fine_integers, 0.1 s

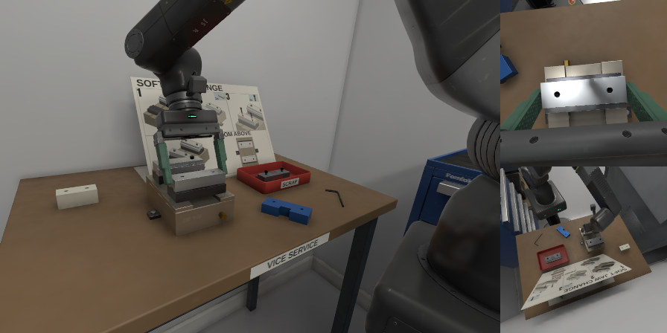R 504 144 96, -41 8 -91, 20 98 0, 104. Camera 133 419 265, 62 -72 -31, -74 -67 7
50415,14411,9606,-2699,-26997,-552,10360

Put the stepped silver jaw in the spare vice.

50398,14424,9638,-2701,-27002,-539,11000
